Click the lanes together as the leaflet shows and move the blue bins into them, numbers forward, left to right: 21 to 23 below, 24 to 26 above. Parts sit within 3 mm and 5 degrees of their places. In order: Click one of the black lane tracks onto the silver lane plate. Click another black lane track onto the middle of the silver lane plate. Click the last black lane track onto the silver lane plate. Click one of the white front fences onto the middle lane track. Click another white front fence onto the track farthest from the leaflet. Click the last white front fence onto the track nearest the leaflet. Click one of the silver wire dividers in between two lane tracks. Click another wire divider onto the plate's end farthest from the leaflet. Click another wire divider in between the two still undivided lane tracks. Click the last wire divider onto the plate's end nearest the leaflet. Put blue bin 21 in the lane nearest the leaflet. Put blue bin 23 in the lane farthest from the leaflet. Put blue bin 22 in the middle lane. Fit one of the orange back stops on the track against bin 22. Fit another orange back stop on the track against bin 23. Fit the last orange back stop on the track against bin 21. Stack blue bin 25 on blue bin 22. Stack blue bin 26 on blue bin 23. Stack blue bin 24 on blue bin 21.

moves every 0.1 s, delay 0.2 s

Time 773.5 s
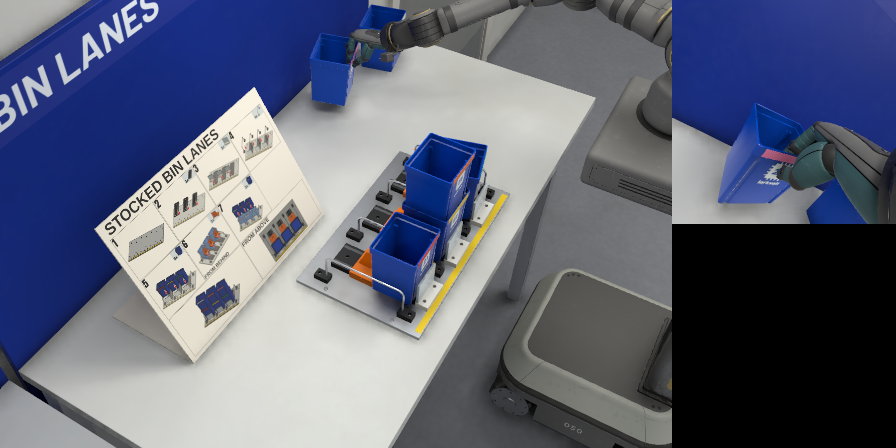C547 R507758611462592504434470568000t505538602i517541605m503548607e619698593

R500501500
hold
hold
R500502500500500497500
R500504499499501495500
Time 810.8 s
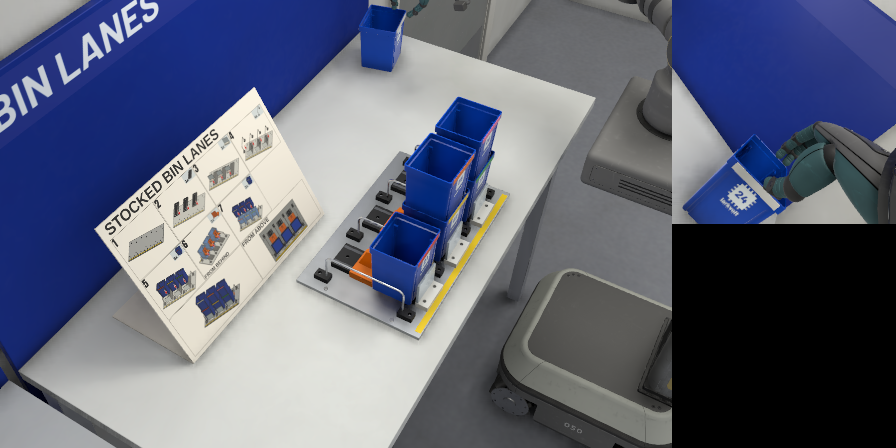C547 R539749654458590513414456526027t513520604i517559606m503559605e652704612

hold
hold
hold
R500509500t500501500i500497500m500499500
R499518499t500506499i500495499m500498499e498513499
R499528499t500501500i500498500m500499500
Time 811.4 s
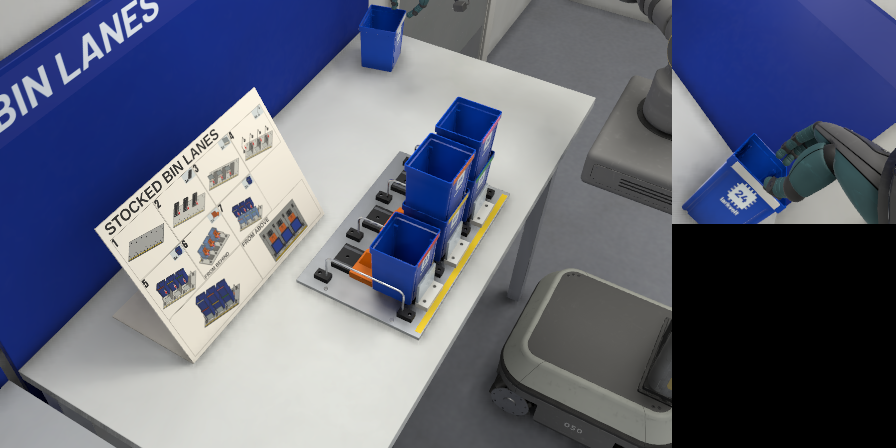C547 R539749654458590513414456527027t513520604i517559606m503559605e652704612

R499530499i500501500
R500529500
R500524500
R500516500
hold
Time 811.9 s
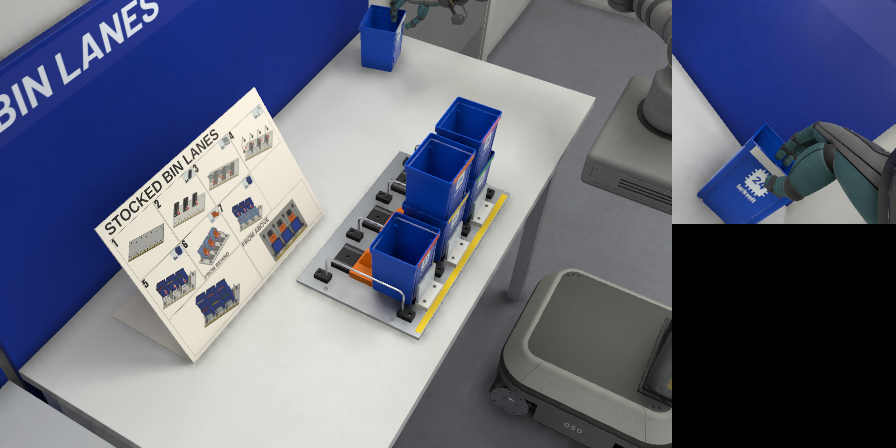C547 R538758654458590513414456527024t513521604i517557606m503558605e651710611

hold
hold
hold
Rt500502500i500496500m500497500
Rt500504500i500494500m500495500
Ri500494500m500495500
